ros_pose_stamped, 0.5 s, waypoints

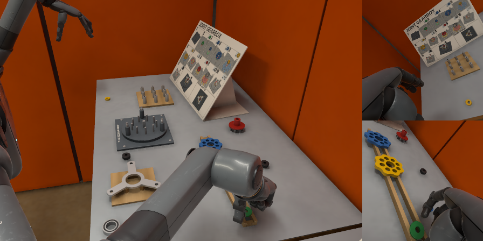R 550 -382 24, 0 -1 -100, 96 29 0, 22, tips 17 18 109, 26 71 108, 6 44 75, -13 40 66. L 398 458 258, 0 0 -100, -100 0 0, 96, tips 17 13 122, 29 -106 123, 6 -107 125, -18 -107 121. Base. Camera 170 -708 559, 44 73 -52, 86 -51 0
right_pose: {position: {x: 0.5503, y: -0.3817, z: 0.0244}, orientation: {x: 0.595, y: 0.804, z: -0.003, w: 0.000}}
right_gripper: {position: 0.0225}
right_thumb: {thumb_x: 0.0174, thumb_y: 0.0184, thumb_z: 0.1090}
right_index: {index_x: 0.0262, index_y: 0.0712, index_z: 0.1083}
right_middle: {middle_x: 0.0056, middle_y: 0.0435, middle_z: 0.0746}
right_ring: {ring_x: -0.0131, ring_y: 0.0398, ring_z: 0.0660}
left_pose: {position: {x: 0.3980, y: 0.4575, z: 0.2583}, orientation: {x: 0.707, y: -0.707, z: 0.000, w: 0.000}}
left_gripper: {position: 0.0960}
left_thumb: {thumb_x: 0.0169, thumb_y: 0.0127, thumb_z: 0.1220}
left_index: {index_x: 0.0291, index_y: -0.1060, index_z: 0.1235}
left_middle: {middle_x: 0.0056, middle_y: -0.1069, middle_z: 0.1246}
left_ring: {ring_x: -0.0180, ring_y: -0.1070, ring_z: 0.1210}
base: {forward: 0.0000, left: 0.0000, turn_left: 0.000}

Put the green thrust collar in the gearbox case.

right_pose: {position: {x: 0.5501, y: -0.3815, z: 0.0134}, orientation: {x: 0.592, y: 0.806, z: 0.000, w: 0.004}}
right_gripper: {position: 0.0211}
right_thumb: {thumb_x: 0.0174, thumb_y: 0.0219, thumb_z: 0.1075}
right_index: {index_x: 0.0264, index_y: 0.0706, index_z: 0.1088}
right_middle: {middle_x: 0.0056, middle_y: 0.0434, middle_z: 0.0759}
right_ring: {ring_x: -0.0131, ring_y: 0.0397, ring_z: 0.0676}
left_pose: {position: {x: 0.3980, y: 0.4577, z: 0.2582}, orientation: {x: 0.707, y: -0.707, z: 0.000, w: 0.000}}
base: {forward: 0.0001, left: 0.0000, turn_left: 0.000}
